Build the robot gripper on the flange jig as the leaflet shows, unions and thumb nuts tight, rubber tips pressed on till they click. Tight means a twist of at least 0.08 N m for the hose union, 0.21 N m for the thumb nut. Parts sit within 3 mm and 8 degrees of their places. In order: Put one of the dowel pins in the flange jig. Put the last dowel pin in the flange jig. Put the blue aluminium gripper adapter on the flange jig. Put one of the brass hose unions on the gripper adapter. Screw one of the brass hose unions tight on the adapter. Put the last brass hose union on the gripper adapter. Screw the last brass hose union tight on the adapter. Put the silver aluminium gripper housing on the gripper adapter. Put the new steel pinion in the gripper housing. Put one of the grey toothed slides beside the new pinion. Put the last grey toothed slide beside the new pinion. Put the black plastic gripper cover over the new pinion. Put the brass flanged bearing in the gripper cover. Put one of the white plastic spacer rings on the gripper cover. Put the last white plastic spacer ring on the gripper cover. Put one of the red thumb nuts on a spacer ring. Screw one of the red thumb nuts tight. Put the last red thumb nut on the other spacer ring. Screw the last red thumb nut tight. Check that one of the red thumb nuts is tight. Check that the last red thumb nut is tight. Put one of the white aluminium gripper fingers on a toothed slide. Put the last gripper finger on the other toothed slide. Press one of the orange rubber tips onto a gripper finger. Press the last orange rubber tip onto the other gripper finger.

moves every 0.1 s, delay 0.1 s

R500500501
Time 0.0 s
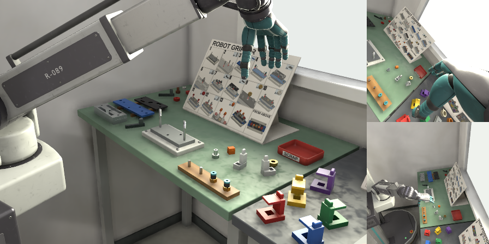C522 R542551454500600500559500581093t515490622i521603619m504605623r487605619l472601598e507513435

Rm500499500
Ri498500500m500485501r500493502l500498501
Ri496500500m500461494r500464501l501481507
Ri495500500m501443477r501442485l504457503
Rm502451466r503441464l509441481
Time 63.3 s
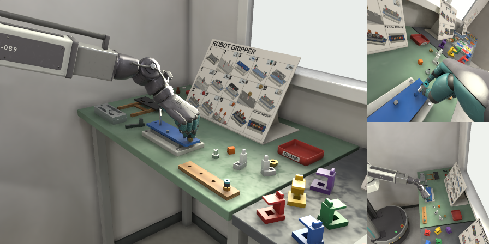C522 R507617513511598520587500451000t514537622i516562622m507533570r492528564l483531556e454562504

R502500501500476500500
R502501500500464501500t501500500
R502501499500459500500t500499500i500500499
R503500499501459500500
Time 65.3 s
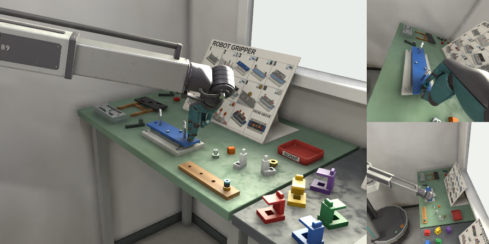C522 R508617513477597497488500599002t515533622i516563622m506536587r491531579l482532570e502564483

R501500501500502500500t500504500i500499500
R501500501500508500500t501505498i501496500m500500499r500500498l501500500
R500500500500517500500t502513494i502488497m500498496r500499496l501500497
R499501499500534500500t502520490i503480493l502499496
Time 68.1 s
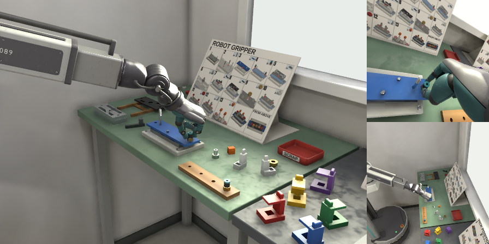C522 R507618513489598519589501545000t513534621i516563622m507532571r492528565l483531556e464562484

R503500502501444500500
R503499503501441500500
R502499503501440501500t502499501i500507501m500501508r499501507l500500506
R501500503501441502500m499504515r499503512l500502513
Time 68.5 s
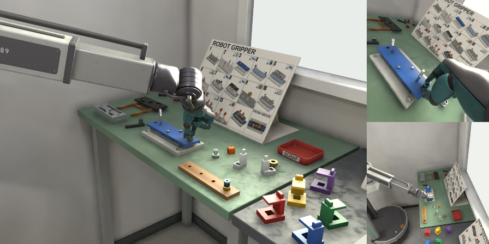C522 R508617513480598506533501594000t514534621i516564622m507532573r492528567l483531558e488563479

R501500503501450502500m499503512r499503509
R501499502501472502500t500497500l500501506
Rt500496500i499503500m500501503r500501502l500501504
R499500500500498501500i499499500m500501502r500500501
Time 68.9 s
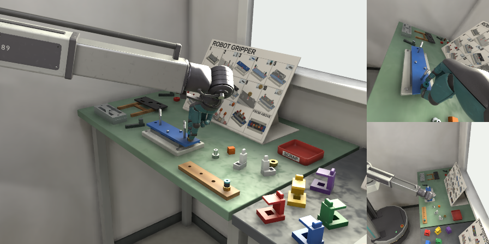C522 R508617513478597498488500599006t515531622i516570623m506535585r491532577l482532569e502564483

R500500501
Ri500497500l500500501
Rt500502500i500495500
R501500500499501500500t500505500i501492499
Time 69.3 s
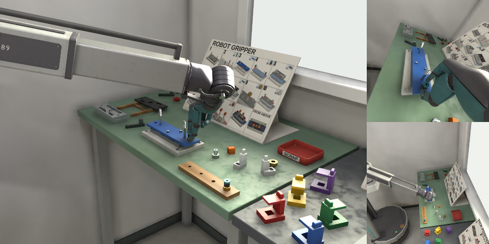C522 R508617513477597498488500599006t515530622i515567623m506536587r491532579l482532570e502564484

Ri501491499
R501500501t500504500i500498500
R501500501500503500500t501501499i500502500
R500500500500510500500t501509496i501493498m500499498r500499497l500500499
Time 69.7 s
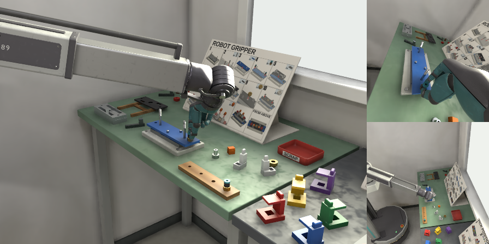C522 R508617513477597498490500600000t515534622i516562622m506536587r491532579l482532570e502564483

R499501500500522500500t502515494i502487497m500498496r500499496l501499496
R499500500500539500500t502515494i502486496m500498496r500499496l502499496
R498500499500551500500t502516494i502485496m500498496r500499496l502500496
R497500498500555499500t504518493i503484495m501498496r500499496l501500496
